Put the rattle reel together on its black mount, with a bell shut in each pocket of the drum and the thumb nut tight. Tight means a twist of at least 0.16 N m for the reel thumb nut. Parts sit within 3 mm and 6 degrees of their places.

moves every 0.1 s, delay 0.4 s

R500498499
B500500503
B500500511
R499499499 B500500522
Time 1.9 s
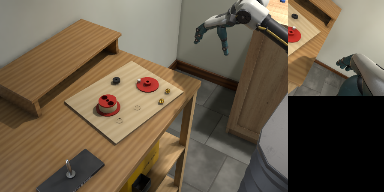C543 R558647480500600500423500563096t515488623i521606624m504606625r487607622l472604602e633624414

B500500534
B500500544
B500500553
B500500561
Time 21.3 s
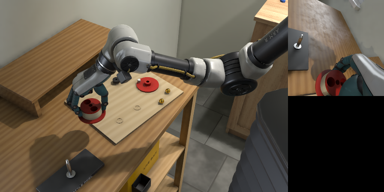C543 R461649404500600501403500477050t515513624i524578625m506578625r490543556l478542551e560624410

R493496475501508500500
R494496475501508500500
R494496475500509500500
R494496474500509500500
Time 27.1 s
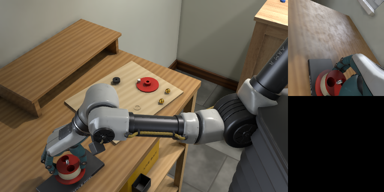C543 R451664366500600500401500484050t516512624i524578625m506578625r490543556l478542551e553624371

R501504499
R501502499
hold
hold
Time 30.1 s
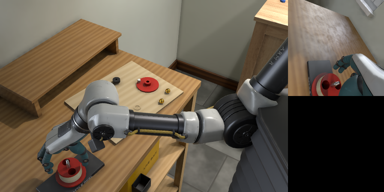C543 R451658366500600500401500484071t515504625i524590626m506590626r490539565l479539559e552623370

hold
hold
R501498501m500499500
R507498507500502500500t500511500i500489500m500488500
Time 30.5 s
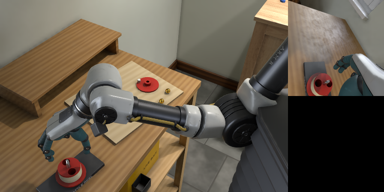C543 R453650369500600500401500484071t515504625i524590626m506590626r490540566l479539559e553624371

R514497515500505500500
R523497526501508500500t500510500i500489500m500488500
R530497534501510500500t500510500i500490500
R534497537500511500500t500509500i500495500m500494500
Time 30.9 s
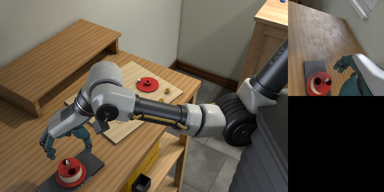C543 R454650370500600500401500484067t515505625i524588626m506587626r490540566l479539559e553624372

R536497537500511500500t500502500i500494500m500495500
R536498536500511500500t500503500
R536500536500511500500t500505499i499495499m500497499
R534504536500510499500t500503500i500499500m501500500
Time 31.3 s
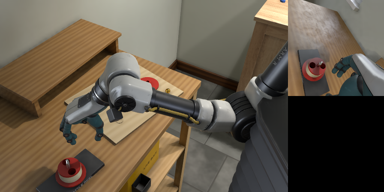C543 R463650381500600500400500496043t515517625i524575626m506576626r490540566l479539559e560628378

R533507535501510499500
R534508535500510500500m500501500
R535508535500510500500i500501500
R535508536500510500500
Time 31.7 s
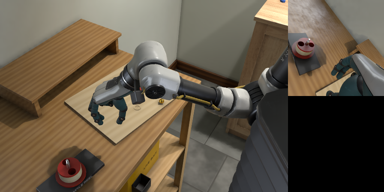C543 R479650399500600500401500513032t515523624i524570625m506571625r490540566l479539559e578631397

R535508537501510500500
R536508537500510500500
R535508537500510500500
R533509535500510499500
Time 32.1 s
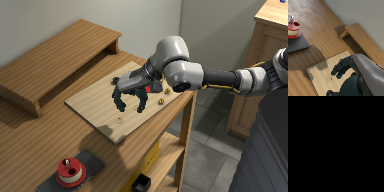C543 R493654414500600500404500527034t515523625i524571626m506572625r490540566l479539559e594626418

R530512532500510499500
R522515524500507500500
R513516514500504500500
R506511506
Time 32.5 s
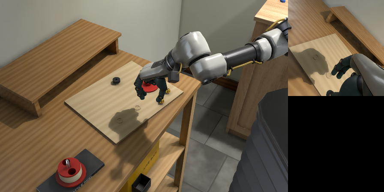C543 R508658429500600500408500540034t515523625i524572626m506572625r490540566l479539559e607603446

hold
hold
hold
hold
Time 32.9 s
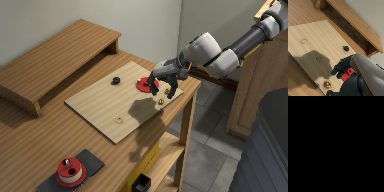C543 R515664437500600500411500546034t515523625i524572625m506572625r490540566l479539559e609591454

hold
R498499498
R497500498
hold
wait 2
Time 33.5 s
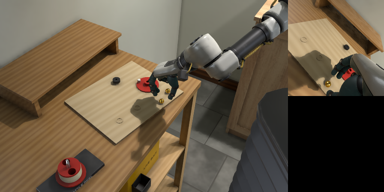C543 R515664437500600500411500547034t515523625i524572626m506572625r490540566l479539559e609592454

Rt500504499i500498500m500499500
R499501499t501513497i499494499m500495499r500500498l500500499
R498502499t500505499i500498500m500498500r499500500l501500500
R498504500t501512497i499494498m500494498r500500498l500500498
R499504500t499499501i500499500m500499500r500500501l500500501
R499505500t500507499i500495499m500496499r500500498l500500499
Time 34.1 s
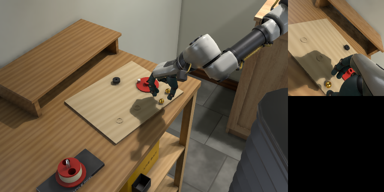C543 R514664437500600500411500547031t515524624i524571625m506571625r490540566l479539559e610593453

R499505499t499492502i501502501m500501501r500500502l500500501
R499505499m500501501r500500501
R499504499
R499504499
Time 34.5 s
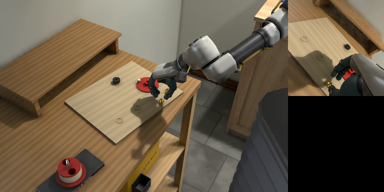C543 R514666437500600500411500547018t516533623i523566624m506567624r490540565l479539559e611596450

R499504499
R499504499t500499500
R499504499
R499504499
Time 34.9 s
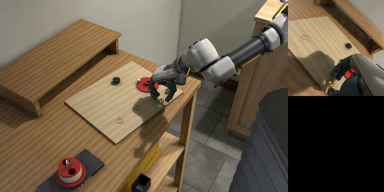C543 R514669437500600500411500547025t515527624i524567625m506567625r490540566l478539559e612600447

R499503499
R499502499
R499501499
hold
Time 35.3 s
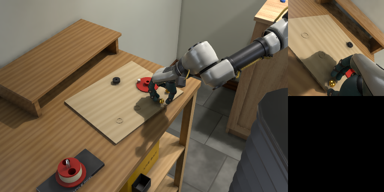C543 R514671438500600500411500547026t515526624i524567625m506567625r490540566l478539559e612602445

R499499499
Ri500501500
hold
hold
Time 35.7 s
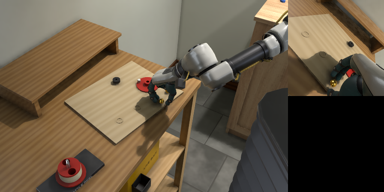C543 R514672438500600500412500547026t515526624i524567625m506567625r490540566l478539559e613603444

Rm500501500
Ri499501501
R500499499t500504500i499497500m500496500
Ri500496500
R501499499t500504500i500495500
Rt500504500i500495500m500495500
Rt500504500i500495500
Ri500495500m500496500
Rt500504500i500495500m500495500
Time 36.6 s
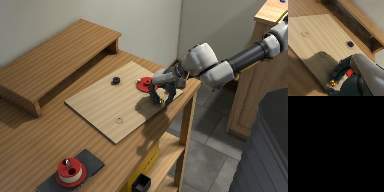C543 R514672438500600500411500547020t515529624i524565625m506564625r490540566l478539559e613603445

Rt500504500i500495500
Rt500499500i500500499m500495500
Rt500503499i500497499m500499499
Rt501508497i499496498m500498498r500500499l501500499
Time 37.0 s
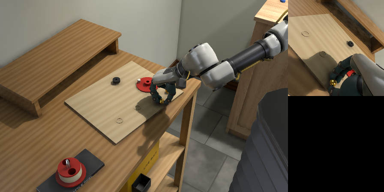C543 R514672438500600500411500547012t515532624i524560626m506560625r490540566l478539559e613603445

Rt501512496i499494498m500498498r500500497l501500497
Rt501510497m500499499
Rm500498499r500500497
Rt502508498r500500497l501500498
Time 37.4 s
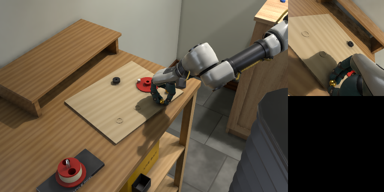C543 R514672438500600500411500547010t515532625i524559625m506556625r490540566l478539559e613603445

Rl501501498
Rm500497499r500500497l501501498
R499498499t502509498r500500497l500500498
R499496499l500500498
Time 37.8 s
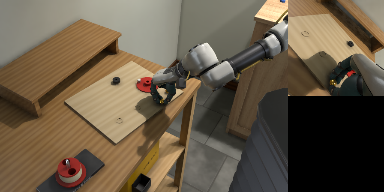C543 R514672438500600500411500547008t514534624i524558625m506557625r490540562l479539556e613603445

R500494499r500501497l500500498
R500493498i498494498l500501498
R499493498t503510497
R499494498r499501499l500501499
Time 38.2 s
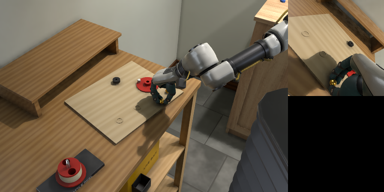C543 R514671438500600500412500547008t514534624i524558625m506557625r490540559l479540554e613602445

R499495499
Ri499493498m500497499r499502499l500501499
Ri499492498
Rt502511497
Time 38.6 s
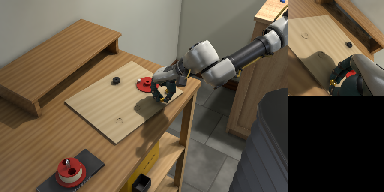C543 R514669437500600500411500547008t515534624i524559625m506557625r490541557l479541552e612599448

hold
hold
R495495494500499500500
R491491489500497500500
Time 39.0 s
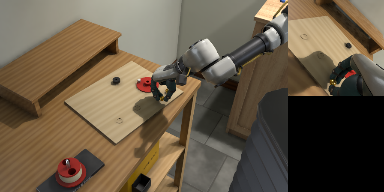C543 R514668438500600500411500547008t515534624i524559626m506557625r490543556l478542551e612598448

R485487484500495500500
R481484480500493499500
R480482478500493499500
R480481477500493500500
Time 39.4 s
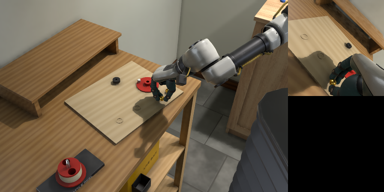C543 R513667436500600500411500546008t515535624i524559626m506557625r490543556l478542551e611600447

R481482477500492500500
R480483477500492500500
R480485478500491500500
R479486477500490500500
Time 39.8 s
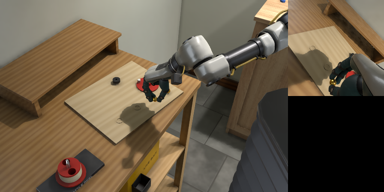C543 R507661429501600500407501538008t515535624i524559626m506557625r490543556l478542551e606608441

R479490476500487500500
R479493474500486500500
R479495473500485500500
R479495473500485500500
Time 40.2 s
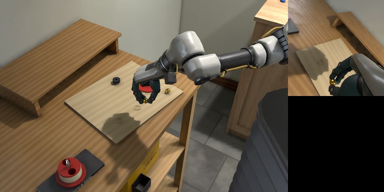C543 R499655420501600500403501526008t515535624i524559626m506557625r490543556l478542551e599618432

R479495474500485500500
R479495474500485500500
R479495474500485500500
R479495474500485501500
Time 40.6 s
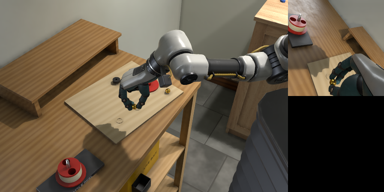C543 R490652410501600500400501506008t515535624i524559626m506557625r490543556l478542551e589626419

R480495473500485500500
R481496474500485500500
R481495474500485500500
R481495475500485500500
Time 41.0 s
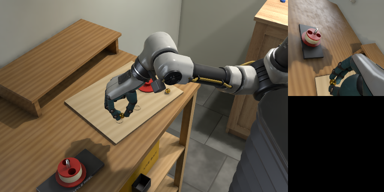C543 R482651399501600500401501485008t515535624i524559626m506557625r490543556l478542551e578629408

R481495474499485500500
R480495474499485501500
R481495475500485501500
R482496475500486500500
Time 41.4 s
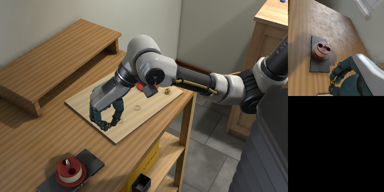C543 R474650389501600501407501464008t515535624i524559626m506557625r490543556l478542551e567629399

R481498474500487500500
R480501474500489500500
R480503474500490501500
R481504476500491501500
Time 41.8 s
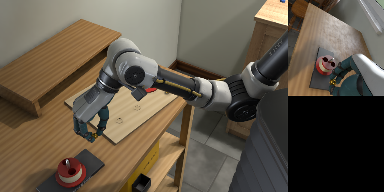C543 R466648379500600500417500444008t515535624i524559626m506557625r490543556l478542551e557627391

R486509481500493500500
R491515487500495500500
R496518493
R499514497
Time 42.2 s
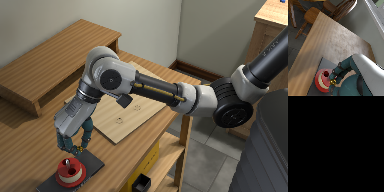C543 R457650368500600500427500432008t515535624i524559626m506557625r490543556l478542551e547622383

R500508499
hold
hold
hold
